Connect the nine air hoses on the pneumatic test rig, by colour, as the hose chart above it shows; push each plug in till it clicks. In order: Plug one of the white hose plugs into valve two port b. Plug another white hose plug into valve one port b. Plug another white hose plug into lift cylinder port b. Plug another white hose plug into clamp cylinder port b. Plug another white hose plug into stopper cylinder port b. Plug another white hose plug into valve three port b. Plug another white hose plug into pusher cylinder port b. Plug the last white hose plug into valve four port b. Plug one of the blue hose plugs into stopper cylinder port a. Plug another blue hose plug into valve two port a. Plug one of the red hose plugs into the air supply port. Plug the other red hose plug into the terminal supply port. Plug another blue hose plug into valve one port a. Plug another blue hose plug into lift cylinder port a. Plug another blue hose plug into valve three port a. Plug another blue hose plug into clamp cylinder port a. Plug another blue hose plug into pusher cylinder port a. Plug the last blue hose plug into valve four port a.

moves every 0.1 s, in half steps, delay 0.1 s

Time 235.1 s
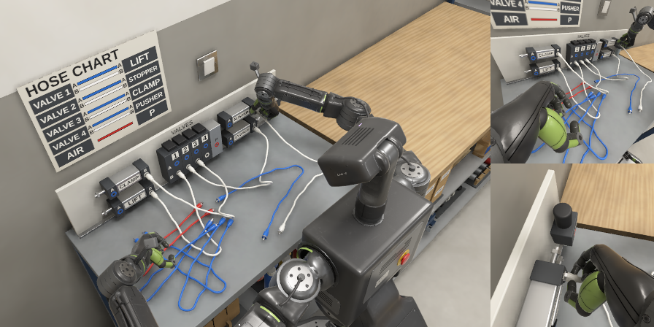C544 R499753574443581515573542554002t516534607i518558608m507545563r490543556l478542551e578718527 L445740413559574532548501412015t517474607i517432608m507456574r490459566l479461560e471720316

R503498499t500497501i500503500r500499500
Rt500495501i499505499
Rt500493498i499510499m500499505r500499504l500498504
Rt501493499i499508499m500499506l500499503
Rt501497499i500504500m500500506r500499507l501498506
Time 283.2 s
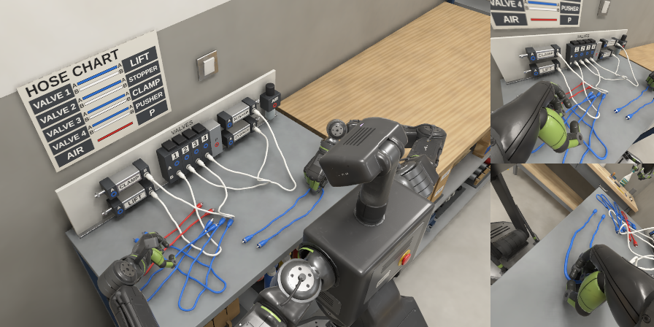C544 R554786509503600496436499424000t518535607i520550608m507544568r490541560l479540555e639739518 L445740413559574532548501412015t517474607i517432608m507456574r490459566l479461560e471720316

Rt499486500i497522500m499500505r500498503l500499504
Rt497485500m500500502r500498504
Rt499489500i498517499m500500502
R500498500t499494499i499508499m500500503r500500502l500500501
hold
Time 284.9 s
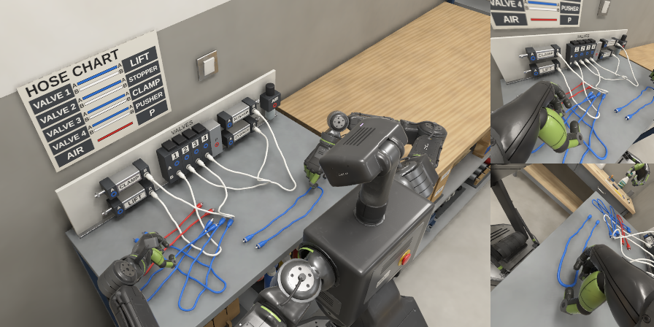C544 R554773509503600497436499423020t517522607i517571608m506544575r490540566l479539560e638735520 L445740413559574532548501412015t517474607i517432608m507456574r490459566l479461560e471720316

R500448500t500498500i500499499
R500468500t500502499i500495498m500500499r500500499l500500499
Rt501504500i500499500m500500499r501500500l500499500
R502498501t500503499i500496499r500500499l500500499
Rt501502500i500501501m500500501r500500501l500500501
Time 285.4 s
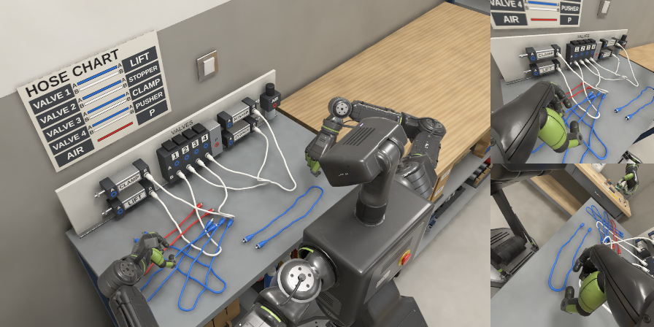C544 R554764509503600497436499424015t517525606i517567607m506544574r490540566l479539559e637734521 L445740413559574532548501412015t517474607i517432608m507456574r490459566l479461560e471720316

Rt500501500m500500501
R502496501498502499500
R504492505498508496500
R507486512495520494500
R512476521488534489500
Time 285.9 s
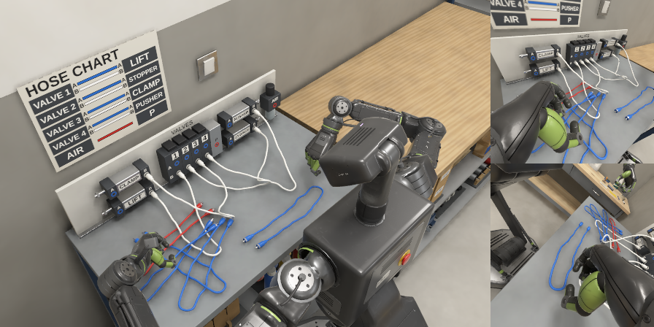C544 R555762510505600494430500428014t517526606i517567608m506544574r490540566l479539560e637733521 L445740413559574532548501412015t517474607i517432608m507456574r490459566l479461560e471720316

R517466529480546486500
R521460534476556486500
R524458539473562486500
R524460539471564490500
R524462539471564492500
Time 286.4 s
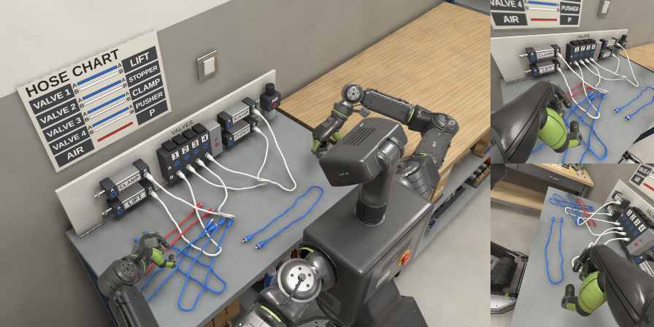C544 R560752519507594467403499474014t517526606i517567608m506544574r490540566l479539560e646726517 L445740413559574532548501412015t517474607i517432608m507456574r490459566l479461560e471720316

R526464537471562497500
R528466536468564500500
R530468535469562503500
R528472534472558505500
R524476529477552506500
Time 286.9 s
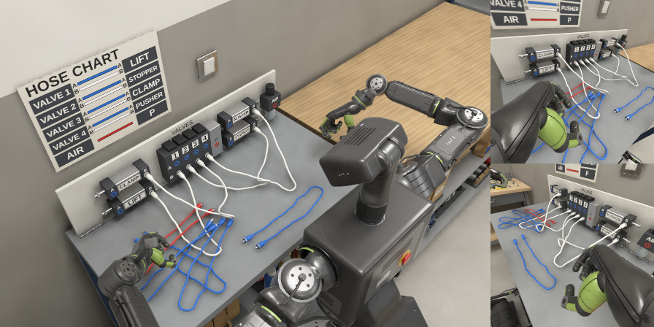C544 R566743528480581444405499533014t517526606i517567608m506544574r490540566l479539560e660711505 L445740413559574532548501412015t517474607i517432608m507456574r490459566l479461560e471720316

R517482521482540505500e529466462
R510488514489524505500e516482477
R505494506495510504500e508492488
hold
hold
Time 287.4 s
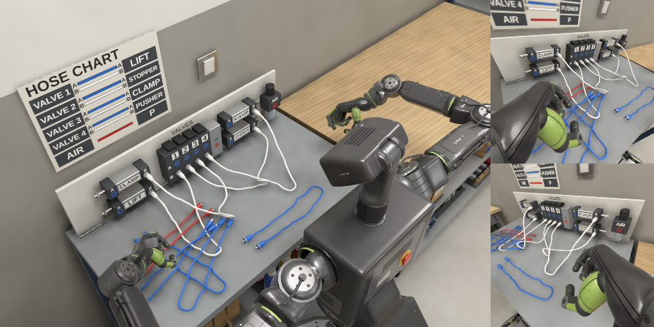C544 R568740531466574443414500552014t517526606i517567608m506544574r490540566l479539560e664705500 L445740413559574532548501412015t517474607i517432608m507456574r490459566l479461560e471720316

R498500499500500500500
hold
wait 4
R497498501
hold
R500500500
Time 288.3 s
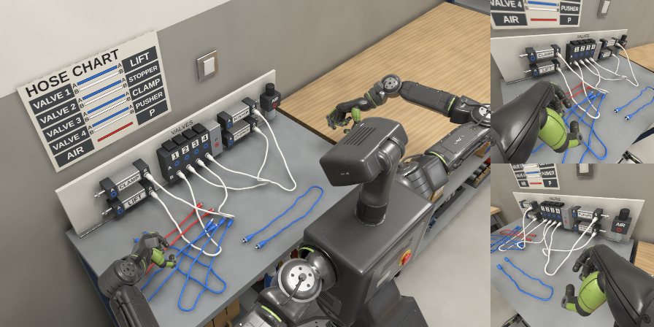C544 R568740531465574443414500552014t517526606i517567608m506544574r490540566l479539560e664706500 L445740413559574532548501412015t517474607i517432608m507456574r490459566l479461560e471720316

hold
hold
L500500510498494499500
L500500524497486501500
L504500551494470501500
L506502577491456499500
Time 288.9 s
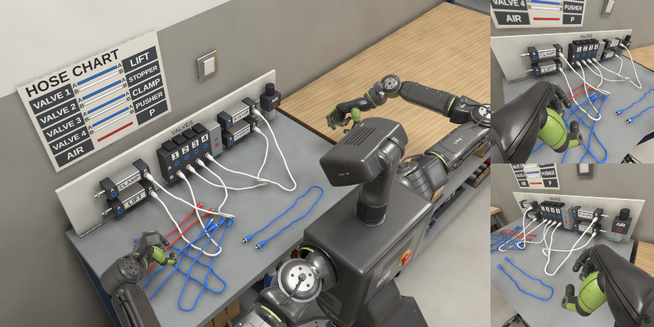C544 R568740531466574443414500552014t517526606i517567608m506544574r490540566l479539560e664705500 L445740417556575536555499416015t517474607i517432608m507456574r490459566l479461560e470719317

L508504588489450498500
L508504588491450499500
L508504591491448499500
L508504591492448497500
L509506593492446497500
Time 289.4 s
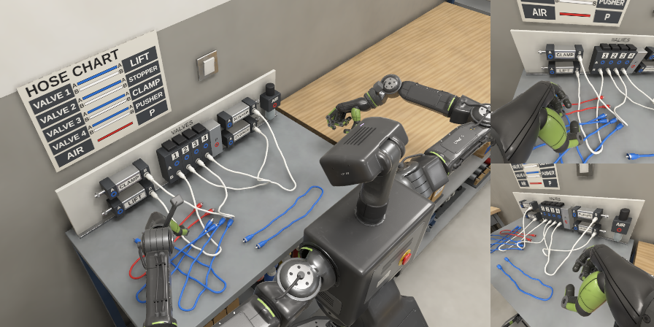C544 R568740531466574443414500552014t517526606i517567608m506544574r490540566l479539560e664705500 L447742441538578550586491450015t517474607i517432608m507456574r490459566l479461560e457714332

L509510601491440496500e435456637
L510510613492436494500
L509506618493434493500
L511504614492434490500
L511494614492432490500
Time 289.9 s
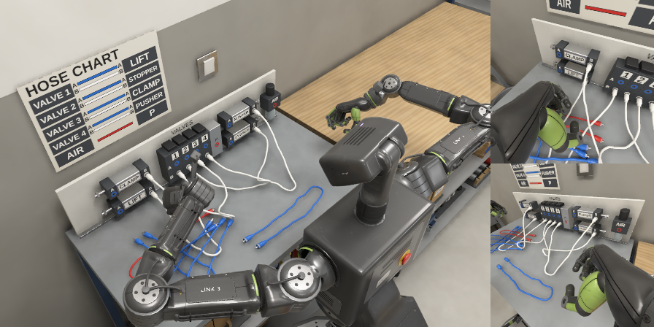C544 R568740531466574443414500552014t517526606i517567608m506544574r490540566l479539560e664706500 L448744471511580558598483504015t517474607i517432608m507456574r490459566l479461560e444703377

L511486612494434491500e537472683
L510494606497440491500e553482663
L509510596498446492500e562500642
L510536574498456492500e556518609
L507552551499468494500
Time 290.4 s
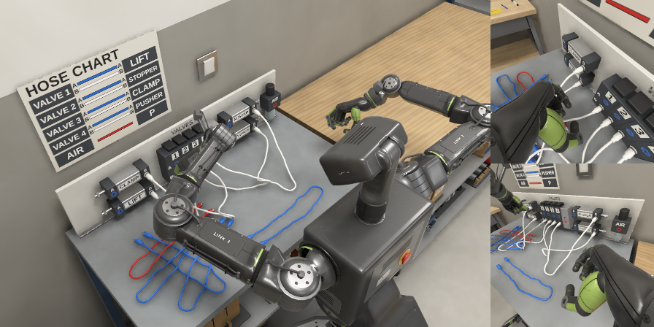C544 R568740531466574442414500552014t517526606i517567608m506544574r490540566l479539560e664705500 L449745501487583554579476557015t517474607i517432608m507456574r490459566l479461560e457701419

L501546530501480498500
L501528513503490499500
L499512502
L499502497
hold
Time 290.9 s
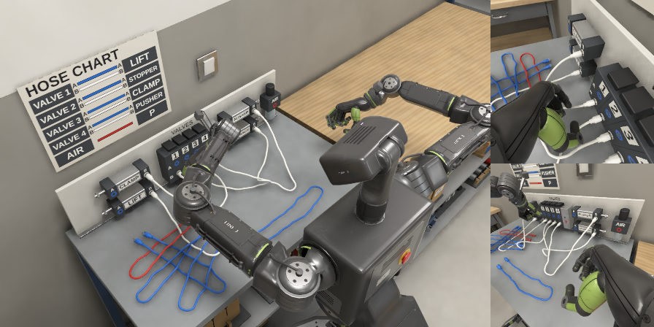C544 R568740531466574442414500552014t517526606i517567608m506544574r490540566l479539560e664705500 L449755507481583552570474567015t517474607i517432608m507456574r490459566l479461560e461706425

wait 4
L501496496
hold
hold
hold
Lt500500501i500499502
Lt501505508i499493510
Lt502517516i498479516
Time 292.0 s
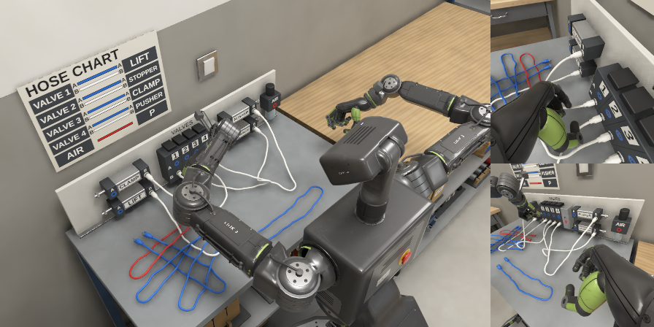C544 R568740531466574442414500552014t517526606i517567608m506544574r490540566l479539560e664705500 L450754506481583552570474567017t517475609i517430611m507456574r490459566l479461560e461706425

Lt501528516i498472514
Lt498531509i500472506
Lt497523501i500483500
hold
Li500498499
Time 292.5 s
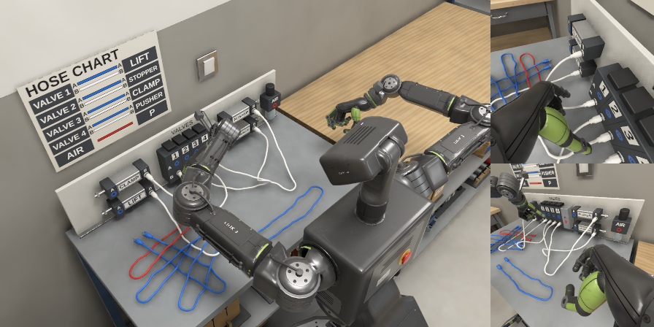C544 R568740531466574442414500552014t517526606i517567608m506544574r490540566l479539560e664705500 L450754506481583552570474567070t516511623i515395624m507456574r490459566l479461560e461706425

Lt499502500
hold
hold
hold
Lt500489501i500510500
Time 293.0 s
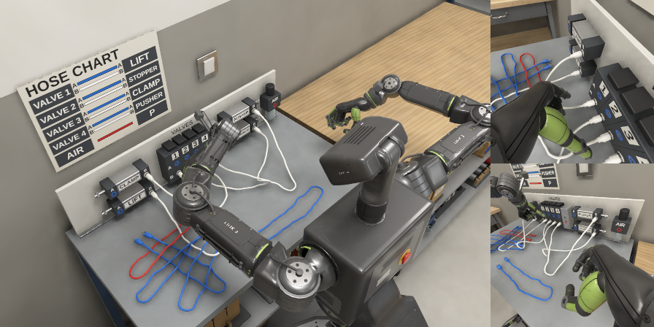C544 R568740531466574442414500552014t517526606i517567608m506544574r490540566l479539560e664705500 L450754506481583552570474567070t515513623i515399625m507456574r490459566l479461560e461706425

Lt500486501i500511500
Lt500486501
Li500510500
Lt500494499i500513500
Lt500489500i500513500
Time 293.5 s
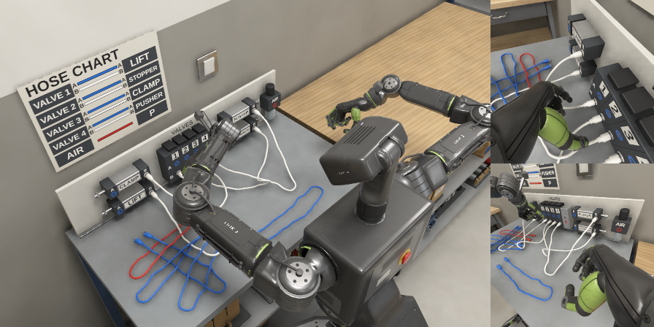C544 R568740531466574442414500552014t517526606i517567608m506544574r490540566l479539560e664705500 L450754506481583552570474567045t515496624i515416626m507456574r490459566l479461560e461706425

Lt500488500i500511500
Lt500490500i500511500
Lt500491500i500505500
Lt500491500i500506500
Lt500491500i500503500
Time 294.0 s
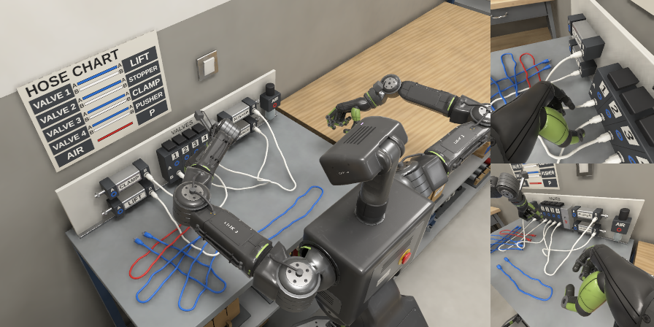C544 R568740531466574442414500552014t517526606i517567608m506544574r490540566l479539560e664705500 L450754506481583552570474567023t515481625i515430626m507456574r490459566l479461560e461706425

Lt501495499i501510498m500500499l500500499
Lt500498500i500501500m499500500l501500500
Lt500494499i500506499
L497500501t501487497i501510497m500500497r500500497l500499498
L493506507t500499500i500497500m500500501r500501500l500500501
